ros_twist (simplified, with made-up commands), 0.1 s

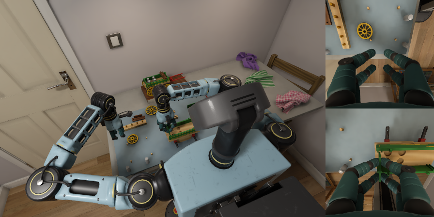R 373 60 944, -8 -3 -100, 0 -100 3, 0, tips 19 -6 130, 19 7 131, -19 7 131, -19 -6 131. L 402 297 985, 0 0 -100, -100 2 0, 15, tips 19 15 131, 19 -16 131, -19 -16 131, -19 16 131. Base. Camera -100 190 1629, 66 -16 -74, -33 -94 -8

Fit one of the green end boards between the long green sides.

right_twist: {linear: {x: 0.000, y: -0.014, z: -0.006}, angular: {x: 0.00, y: 0.00, z: 0.00}}
right_gripper: {position: 0.000}
right_thumb: {thumb_x: 0.000, thumb_y: 0.000, thumb_z: 0.000}
right_index: {index_x: 0.000, index_y: 0.000, index_z: 0.000}
right_middle: {middle_x: 0.000, middle_y: 0.000, middle_z: 0.000}
right_ring: {ring_x: 0.000, ring_y: 0.000, ring_z: 0.000}
left_twist: {linear: {x: 0.000, y: 0.000, z: 0.000}, angular: {x: 0.00, y: 0.00, z: 0.00}}
left_gripper: {position: 0.015}
left_thumb: {thumb_x: 0.000, thumb_y: 0.000, thumb_z: 0.000}
left_index: {index_x: 0.000, index_y: 0.000, index_z: 0.000}
left_middle: {middle_x: 0.000, middle_y: 0.000, middle_z: 0.000}
left_ring: {ring_x: 0.000, ring_y: 0.000, ring_z: 0.000}
cmd_vel: {linear: {x: 0.000, y: 0.000}, angular: {z: 0.00}}
